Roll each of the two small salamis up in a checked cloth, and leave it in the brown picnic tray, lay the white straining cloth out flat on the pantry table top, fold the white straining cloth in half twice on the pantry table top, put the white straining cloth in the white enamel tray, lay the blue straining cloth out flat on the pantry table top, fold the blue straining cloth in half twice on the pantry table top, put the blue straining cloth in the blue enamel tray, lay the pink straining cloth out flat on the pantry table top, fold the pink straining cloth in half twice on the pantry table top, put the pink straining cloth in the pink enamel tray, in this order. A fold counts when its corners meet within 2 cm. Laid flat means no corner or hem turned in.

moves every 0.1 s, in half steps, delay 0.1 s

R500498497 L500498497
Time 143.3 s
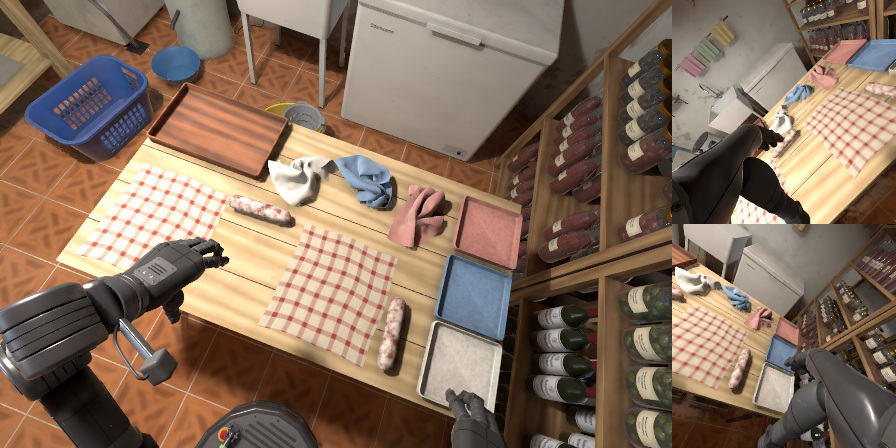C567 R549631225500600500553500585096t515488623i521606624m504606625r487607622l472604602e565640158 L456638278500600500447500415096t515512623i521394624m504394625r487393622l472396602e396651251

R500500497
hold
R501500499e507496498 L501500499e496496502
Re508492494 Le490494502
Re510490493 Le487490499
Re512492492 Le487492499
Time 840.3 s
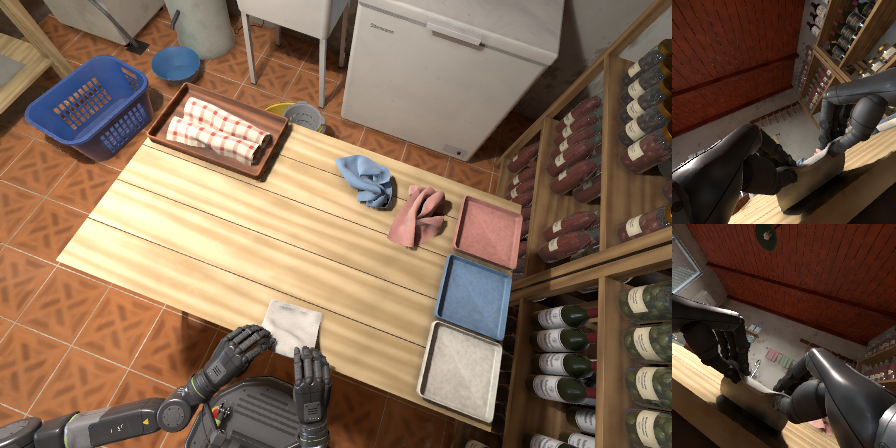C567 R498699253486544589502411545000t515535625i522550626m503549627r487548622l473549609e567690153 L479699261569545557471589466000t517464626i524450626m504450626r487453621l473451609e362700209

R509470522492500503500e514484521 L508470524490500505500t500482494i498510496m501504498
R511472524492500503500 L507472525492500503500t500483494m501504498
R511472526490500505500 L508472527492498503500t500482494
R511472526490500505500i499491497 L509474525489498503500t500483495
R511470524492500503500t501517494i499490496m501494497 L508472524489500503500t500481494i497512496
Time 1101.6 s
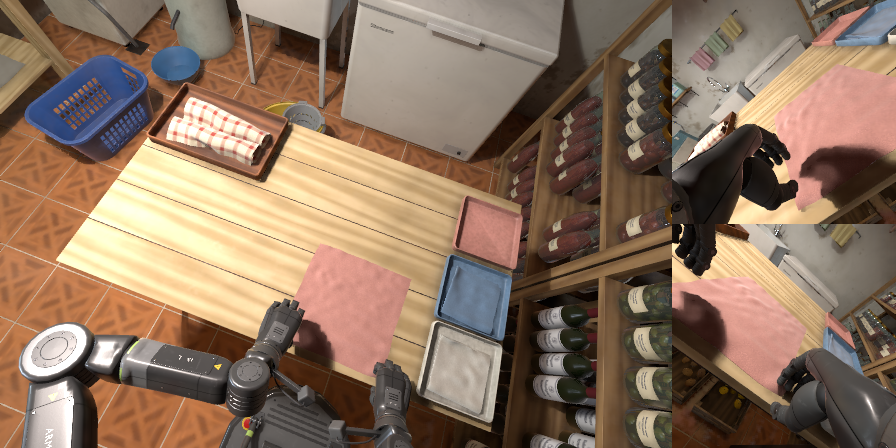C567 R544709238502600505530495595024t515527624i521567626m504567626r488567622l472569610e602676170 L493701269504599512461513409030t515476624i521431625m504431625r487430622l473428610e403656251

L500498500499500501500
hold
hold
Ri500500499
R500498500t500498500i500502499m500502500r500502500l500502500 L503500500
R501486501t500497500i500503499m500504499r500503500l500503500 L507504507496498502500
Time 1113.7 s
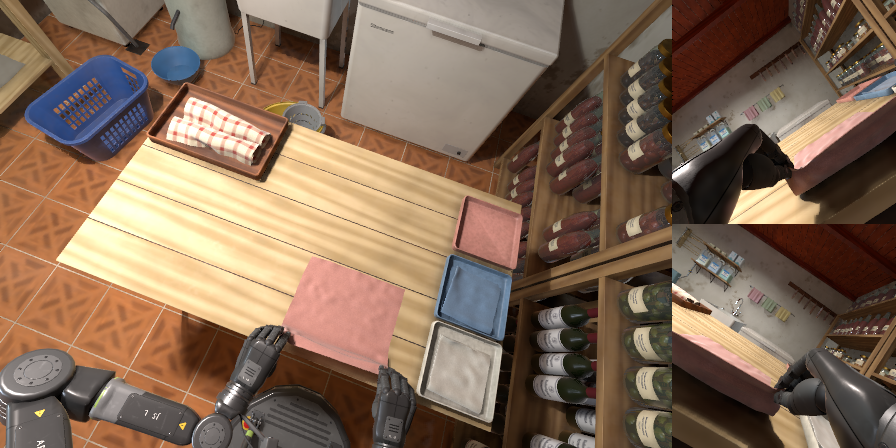C567 R546697243511576564523435572000t515542625i521554626m503549626r488547621l472549609e606676158 L489697262534576555467564431000t512455625i520449626m503451626r487453622l472451610e389662241

R514488538468500511500t501516494i499490496m501494497 L517488538467500513500
R516488539468500511500t502518493i499488496 L516490539467498513500m502508496
R516488539467500513500t501516494i499489496e506460538 L516490539468498514500
R516488539468500514500t502518494i499488496e504458539 L516490539468500514500
R516490539469500513500t502520492i499487495m501493496 L517490538467500513500
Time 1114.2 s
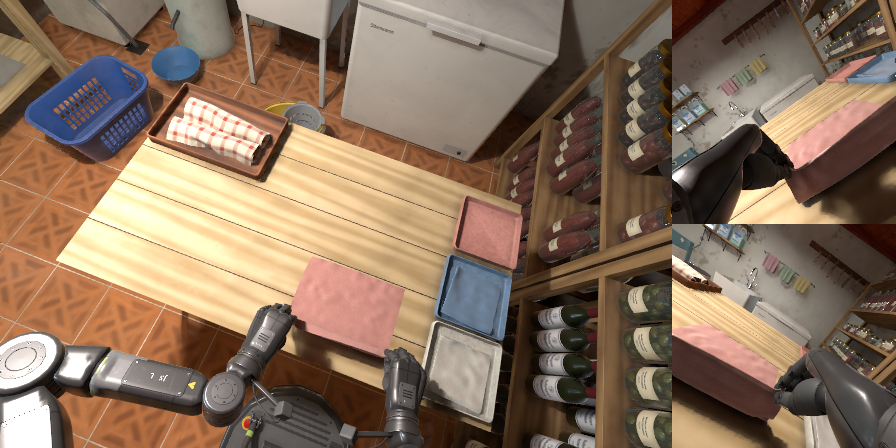C567 R549695251502592540529461587000t515542625i521554626m503549626r488547621l472549609e608667168 L493694271524592531462539416000t512455625i520448626m503451626r487453622l472451610e393652247

R514494538469500513500t502518494i500488496m501494497 L516492539468498511500
R514494540469500513500t502520492i499487495m502493496 L517494540471498511500
R516502542471500511500t502521491i499486494 L517502543474500511500e535472521
R517508546475500509500t502523490m502492496 L519508545475500509500
R520512549476500508500t501516494i499489496m500494497 L517512546475500509500
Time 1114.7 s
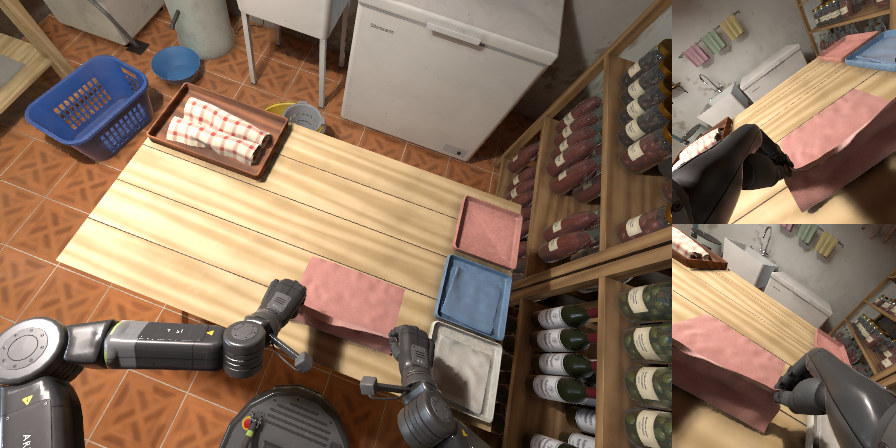C567 R552694261491599514532489594000t515543625i521554627m504549626r488547621l472549609e607660177 L497694281514599505459511409000t513455625i520448626m503450627r487453622l472451610e400644253

R519516547476500508500t501518493i498488495m500493496 L519514547475500509500
R519516547478500509500t501516494i498488496m500493497 L520514549478498509500
R519516547478500509500t501514495i499489496m501494497 L520516546478498509500
R519516547478500509500t501516494i500488496 L519518545478500509500
R516520545482500508500t501514495i500490496 L517520546482500508500
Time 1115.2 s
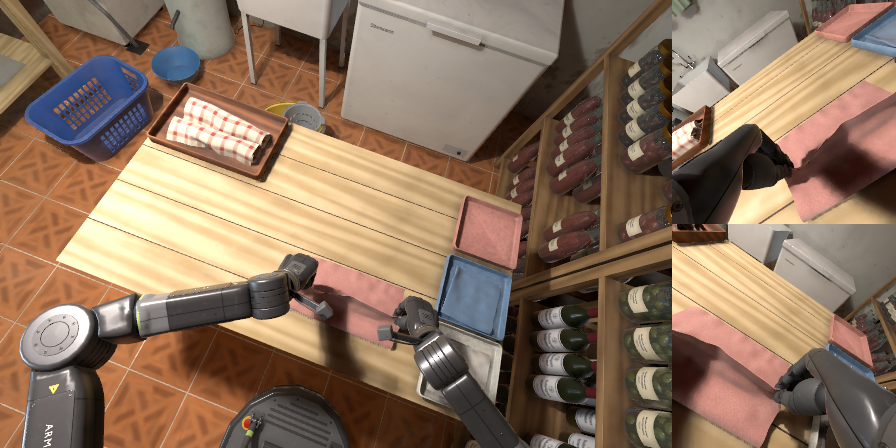C567 R557698272484599495532510594000t515543625i521554627m503549626r488547621l472549609e601658187 L501698292507599486460489409000t513455625i520448626m503450627r487453622l472451610e412642258

R514520538487500505500t501512496i499491497 L516520539486500506500
R511514526492500503500t500511496m501495497 L511514526492498503500
R506506514496500502500 L506508514496500502500
hold
L500498497500500500500
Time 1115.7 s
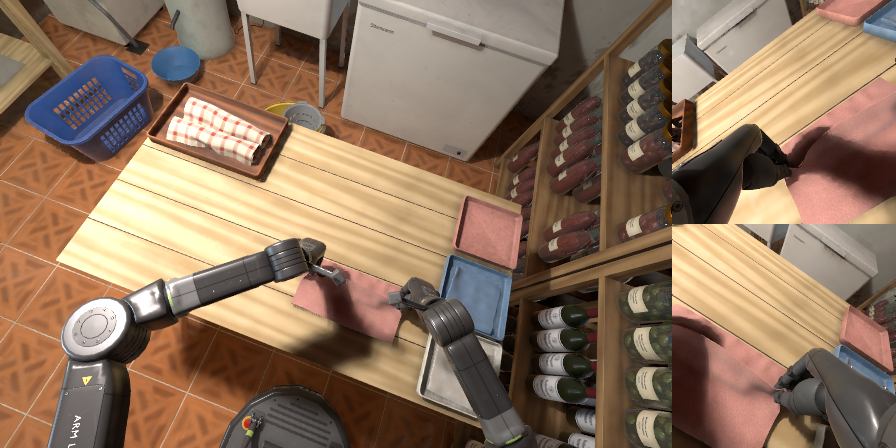C567 R560703282478596481530525592000t516542625i521554627m504549626r488547621l472549609e595657195 L505703302501596472461474412000t513455625i520448626m503450627r487453622l472451610e423644260

R500498497500502500500
hold
hold
hold
hold
R500502506 L502502504
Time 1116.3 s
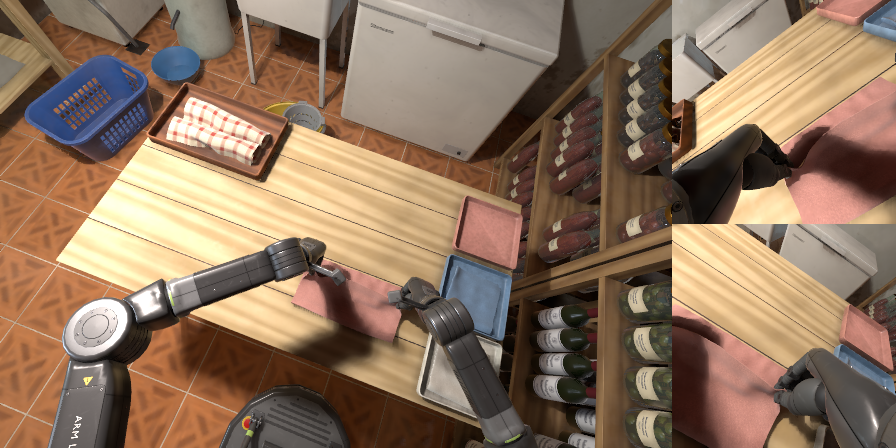C567 R560703282478596481531525592000t516542625i521554627m504549626r488547621l472549609e594657195 L505703302501596472461474412000t513455625i520448626m503450627r487453622l472451610e423644260

R502508513497500500500e488494513 L502506513497500500500
R505512521496500502500 L504510520496500502500
R507514525496500502500 L504514522496500502500
R507516525496500502500 L507516522496500502500
R508516524 L504516522496500502500
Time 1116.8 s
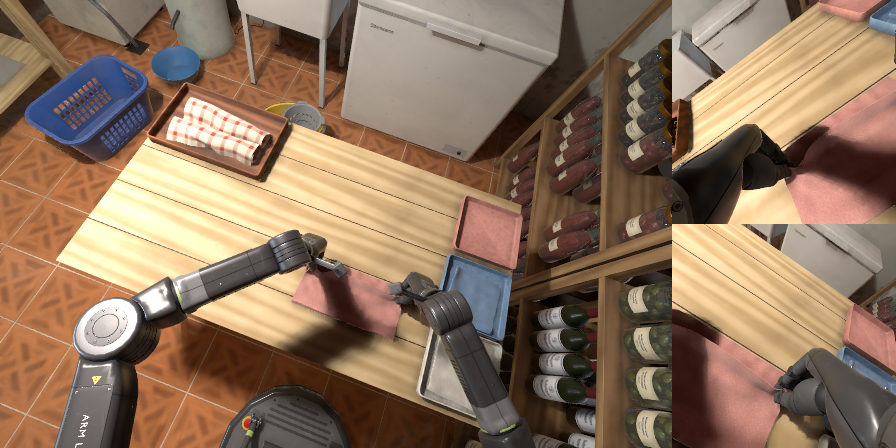C567 R561706286477595478531528591000t516542625i521554627m504549626r488547621l472549609e591656199 L506705306501595469461472412000t513454625i520448626m503450627r487453622l472451610e427645260

R506512517499500501500 L504510517497500503500
R505508510499500501500 L503508508
R502502504 L503502503
L500500500
hold
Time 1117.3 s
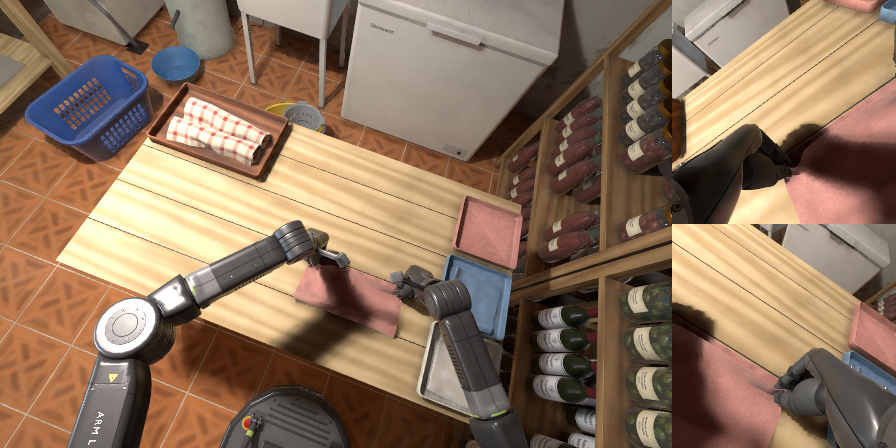C567 R563709290476594476530531590000t516542625i521554627m504549626r488547621l472549609e587656202 L507708310499594467461469413000t513454625i520448626m503450627r487453622l472451610e432647260

R500498497
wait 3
R498498496
L498496496
hold
hold
